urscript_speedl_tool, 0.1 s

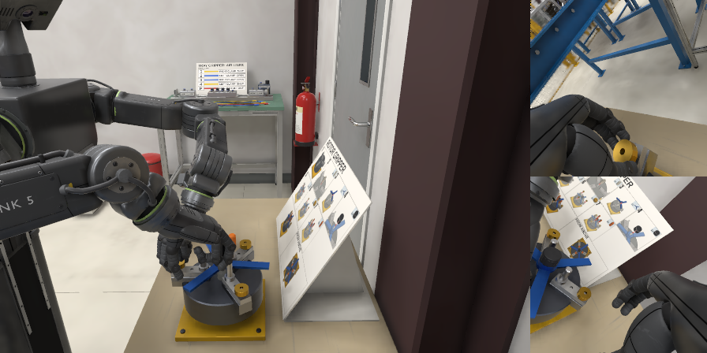R -101 332 455, 0 100 0, 90 0 44, 51, tips 13 7 104, 20 71 105, 5 71 105, -8 34 55, -18 33 50. L -176 422 597, 0 100 0, 58 0 81, 19, tips 12 -23 104, 20 -54 105, 5 -54 105, -8 -36 47, -18 -35 43. Base. Camera 542, 0 38 93, 100 1 0

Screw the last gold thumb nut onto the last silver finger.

speedl(in_tool([0.000, 0.000, 0.000, 0.00, 0.00, 0.00]), a=5) # right
rq_move(93) # right
set_thumb([0.000, 0.000, 0.000]) # right
set_index([0.000, 0.000, 0.000]) # right
set_middle([0.000, 0.000, 0.000]) # right
set_ring([0.000, 0.000, 0.000]) # right
set_little([0.000, 0.000, 0.000]) # right
speedl(in_tool([0.002, -0.081, 0.000, 0.00, 0.00, 0.00]), a=5) # left
rq_move(242) # left
set_thumb([0.001, 0.010, 0.005]) # left
set_index([0.000, 0.000, 0.000]) # left
set_middle([0.000, 0.000, 0.000]) # left
set_ring([0.000, 0.000, 0.000]) # left
set_little([0.000, 0.000, 0.000]) # left
set_base([0.000, 0.000, 0.00])
